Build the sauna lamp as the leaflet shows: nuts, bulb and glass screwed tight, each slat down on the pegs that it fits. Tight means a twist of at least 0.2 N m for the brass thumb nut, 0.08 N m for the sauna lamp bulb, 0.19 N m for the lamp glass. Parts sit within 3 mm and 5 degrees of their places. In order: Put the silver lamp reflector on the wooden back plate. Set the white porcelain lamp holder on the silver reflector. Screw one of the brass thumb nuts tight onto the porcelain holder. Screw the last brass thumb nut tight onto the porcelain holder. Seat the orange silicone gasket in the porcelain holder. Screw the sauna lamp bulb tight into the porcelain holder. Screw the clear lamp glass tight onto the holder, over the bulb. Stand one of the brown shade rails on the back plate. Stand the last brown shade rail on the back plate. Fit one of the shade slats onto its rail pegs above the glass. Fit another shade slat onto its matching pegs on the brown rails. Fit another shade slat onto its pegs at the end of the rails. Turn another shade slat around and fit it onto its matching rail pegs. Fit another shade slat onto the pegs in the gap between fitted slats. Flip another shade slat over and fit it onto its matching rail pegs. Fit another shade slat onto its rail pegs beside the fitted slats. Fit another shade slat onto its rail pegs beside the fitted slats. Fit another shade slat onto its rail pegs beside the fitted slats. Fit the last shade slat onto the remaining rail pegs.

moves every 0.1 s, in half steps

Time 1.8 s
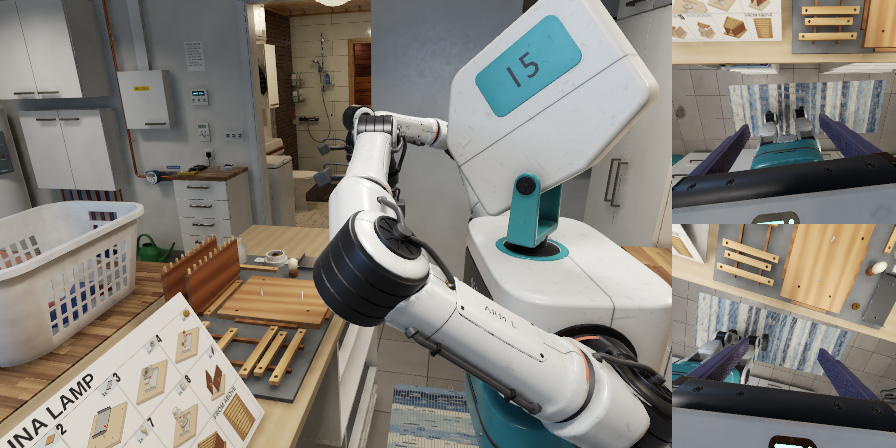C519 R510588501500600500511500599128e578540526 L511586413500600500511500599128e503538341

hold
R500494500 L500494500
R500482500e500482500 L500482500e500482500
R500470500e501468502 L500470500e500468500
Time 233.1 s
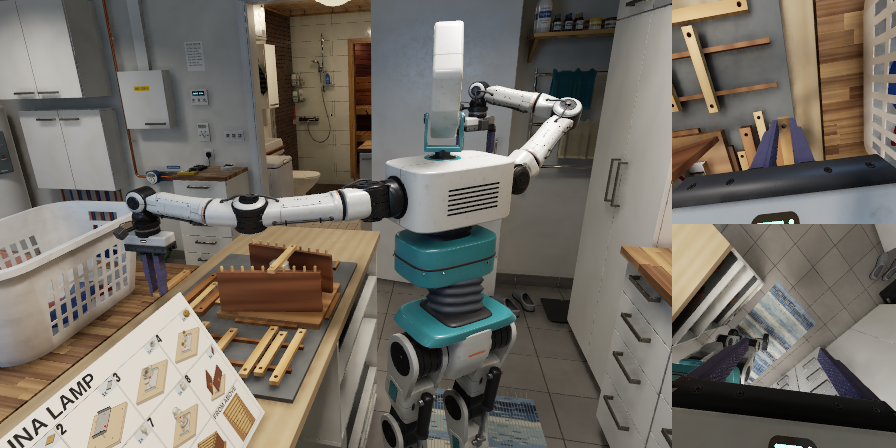C519 R625581652500600500591500541128e682532606 L370633519500600500403500524020e442575503

L561404490
L579416491
L593430488
L601442489
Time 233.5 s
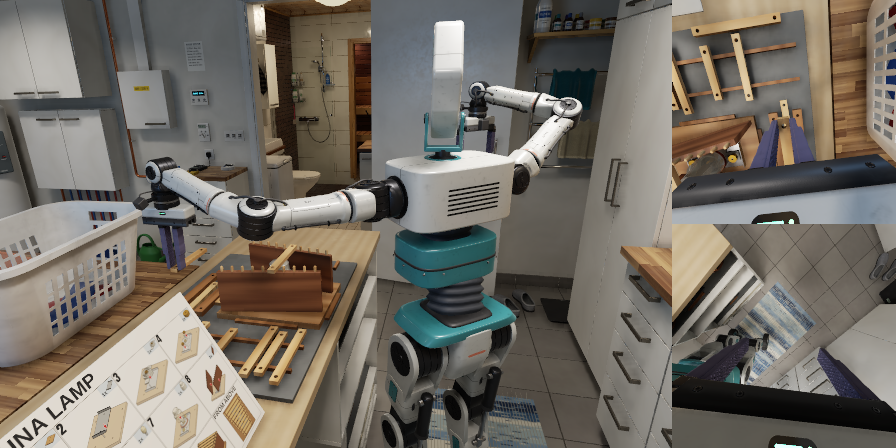C519 R625581652500600500591500541128e682532606 L388615517499600500403499524020e449572484

L608456489
L613468488e558468422
L616480486e572442423
L619488486e583430427
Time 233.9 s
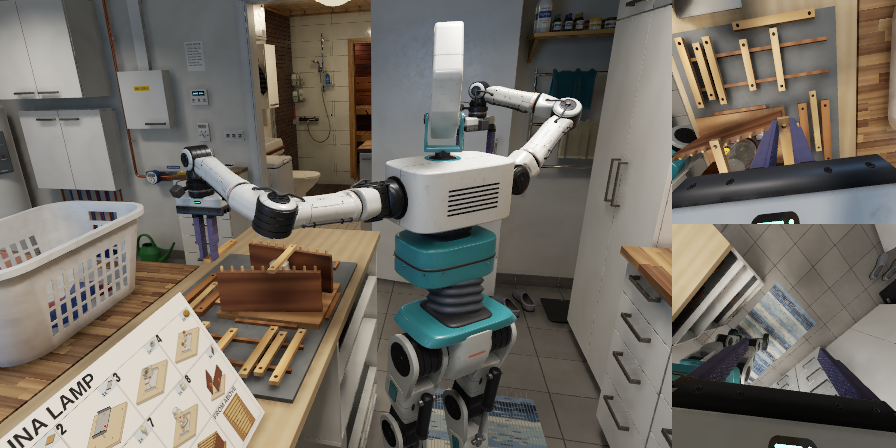C519 R625581652500600500591500541128e682532606 L412609514499600499403499524020e463565467

L618494489e589434438
L619498490e585456449
L619500490e579488451
L615502488
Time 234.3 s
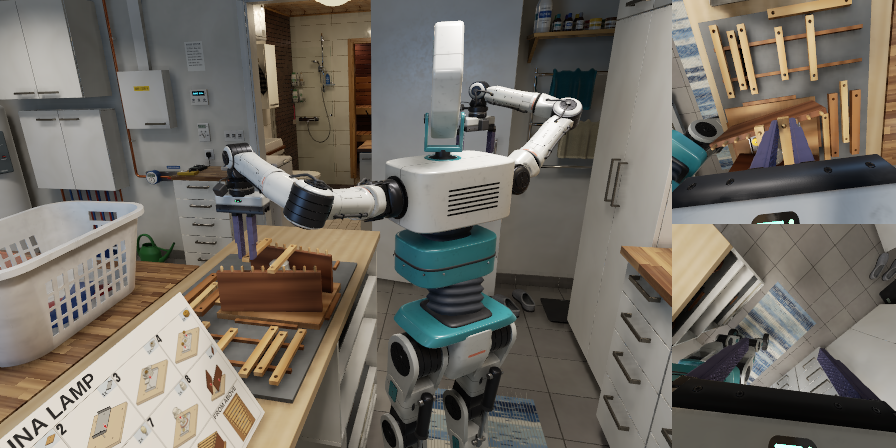C519 R625581652500600500591500541128e682532606 L438609512499600500403499524020e482556454

L605502489
L591500490e551520475
L566500494e534524481
L540500496
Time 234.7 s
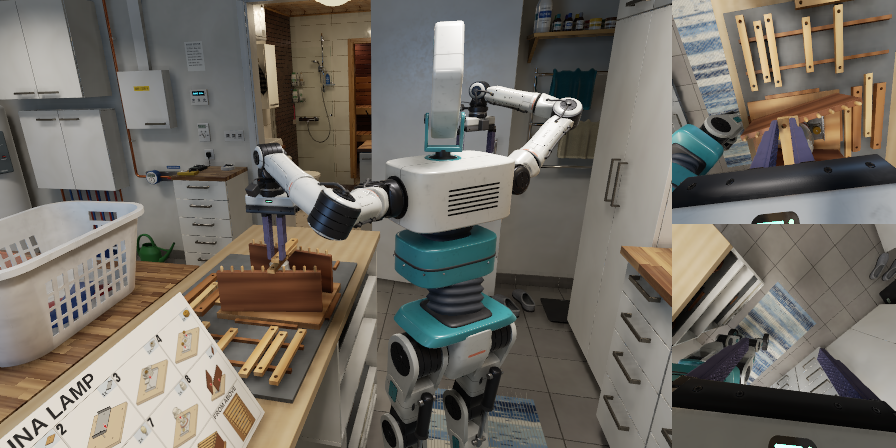C519 R626581652500600500591500541128e682532606 L456609510499600500403499524020e494560448

L517500499
L506500501
hold
hold
B500500501
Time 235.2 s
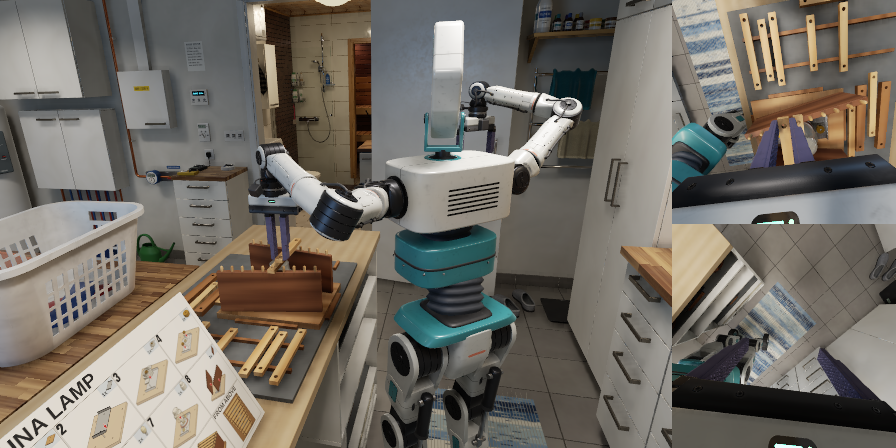C519 R625581652500600500591500541128e682532606 L457609510500600500403500524020e495560448

B500500508
B500500521
R497494500 L499496498 B500500535
B500500548
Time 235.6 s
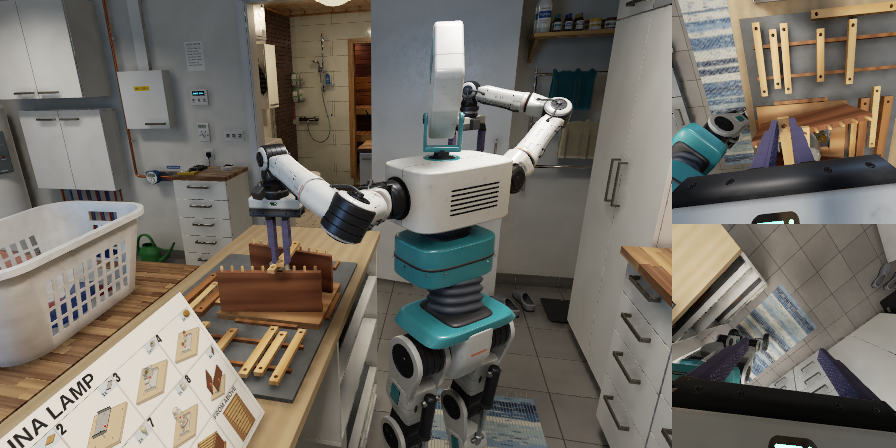C519 R616580655500600500588500548128e677532612 L459608500500600500401500516020e501560443

B500500559
L502500499 B500500566
R498500501 B500500569
B500500570
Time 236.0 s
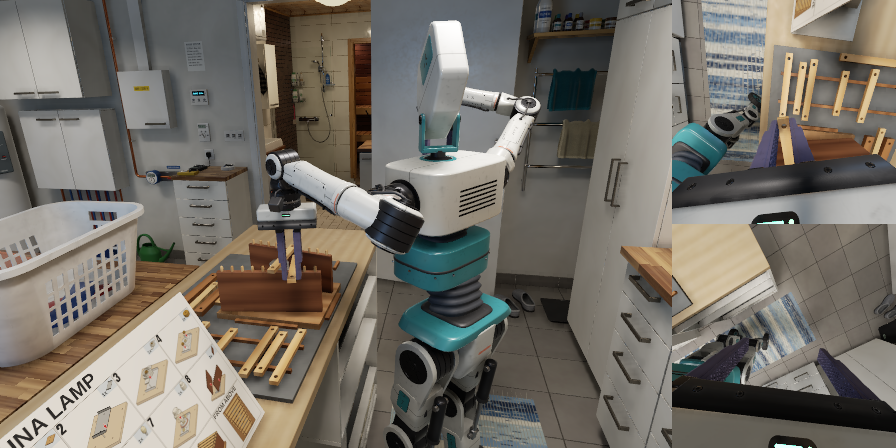C519 R590580661500600500576500565128e659531630 L469608476500600500400500496020e521560430

B500500567
B500500561
B500500551
B500500540
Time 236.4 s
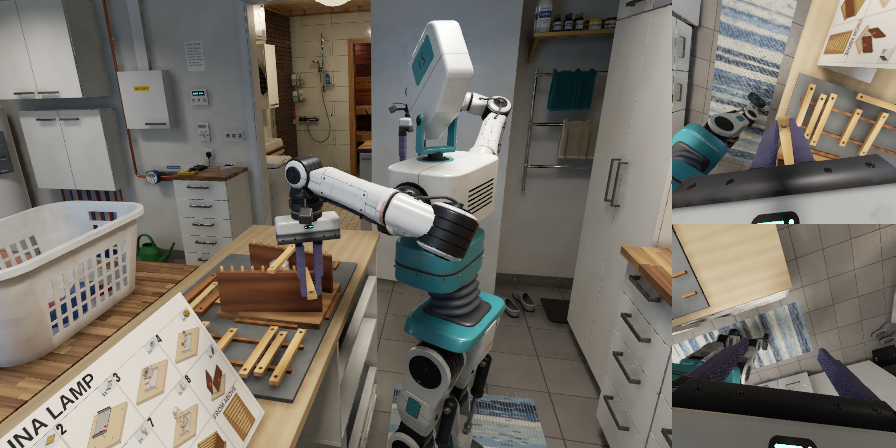C519 R567580661500600500563500578128e639531644 L481608458500600500402500478020e542560421

R503500500 L498500501 B500500527
B500500512
R503506500 L498504501
hold
